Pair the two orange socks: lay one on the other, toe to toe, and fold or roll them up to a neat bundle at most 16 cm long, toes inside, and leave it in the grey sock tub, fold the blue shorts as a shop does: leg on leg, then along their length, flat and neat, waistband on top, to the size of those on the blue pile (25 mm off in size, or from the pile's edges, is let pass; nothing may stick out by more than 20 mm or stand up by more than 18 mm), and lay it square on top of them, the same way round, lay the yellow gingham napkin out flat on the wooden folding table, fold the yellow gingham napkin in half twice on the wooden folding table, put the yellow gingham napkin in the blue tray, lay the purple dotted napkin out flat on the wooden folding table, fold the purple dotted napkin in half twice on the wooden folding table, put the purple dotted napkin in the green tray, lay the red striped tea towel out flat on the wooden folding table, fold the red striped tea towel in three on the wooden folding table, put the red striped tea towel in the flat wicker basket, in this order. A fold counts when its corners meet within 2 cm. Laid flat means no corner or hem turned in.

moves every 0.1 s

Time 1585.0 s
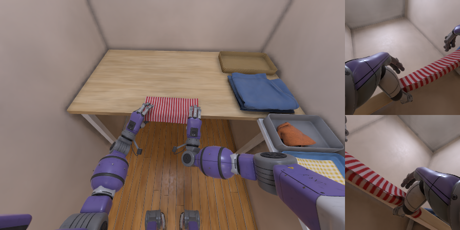C554 R525628343513533593504406533061t515510625i521584626m504589625r488585622e571590267 L470628345543538582483593467068t515495624i524412626m506412625r490460566e446604232 E500554

R499496494497500501500m500499500 L499498495e496500494
R500496495497501501500 L499498495
R500497496 L499498496
R500497497498501500500
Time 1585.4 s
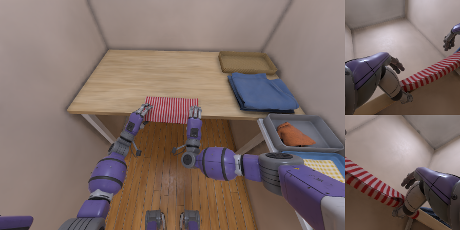C554 R525627341514537592506407536067t515506625i521588625m504588625r488589622e574589267 L470627343543538582483593467068t515495624i524412626m506412625r490459566e445604230 E500554

L500500499
hold
hold
hold
R499499498t500505500i500494500m500494500r500494500 L500499499t500494500i500504500m500506500
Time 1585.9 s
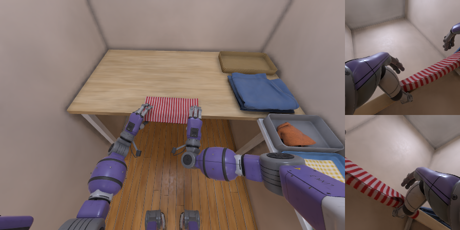C554 R525627341514537592506407537067t515506625i521588625m504588625r488589622e575589266 L470627343543538582483593467068t515495624i524412626m506412625r490459566e445604229 E500554

R499498498t500510500i500489500m500489500r500489500 L499498498t500489500i500510500m500511500
R500497497t500503500i500498500m500499500r500494500 L499498498t500497500i500500499m500501500
R500497498t500510499i500495499m500498499r500495500 L499497498t500491500i500503500m500503500r500500498
R500498498t500502500i500497500m500496500 L499497498t500497500i500504500m500504500r500501500
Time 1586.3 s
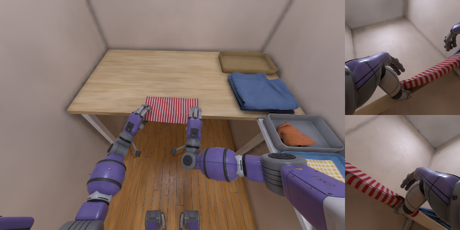C554 R525626340514538592506407537050t515515624i521579625m504582625r488579622e576589266 L469625342543538582483593467052t515485624i524418625m506419625r490459565e444604228 E500554

R500498497t500503500m500495500 L499498498t500497500i500505500m500505500e494499497
R500497497t500503500i500498500m500499500r500496500 L500498498t500499500i500501500m500501500r500500501e493499497
R500497498t501512498i500494499m500499499r500495500 L500497498t500491499i500504500m500504499r500499499e494499497
R500499499t499500500i500500501m500499500r500501500 Lt499500500i500502500m500501500r500499500e496500498
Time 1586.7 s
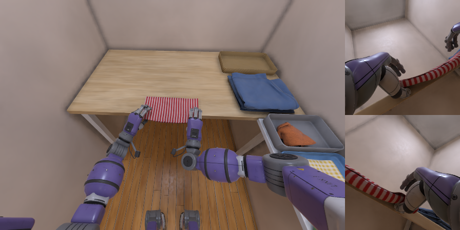C554 R525625339514537592506407537039t516522624i521574625m504578625r488575622e576589266 L469624341543538582483593467041t515479624i524423626m506424625r490459565e442604227 E500554

Rt500496500i500502500 Lt500502500
Lr500500501
Ri500501500 Lt500502500m500499500
hold
Rt500503500i500498500m500497500r500497500 Lt500497500i500503500m500503500
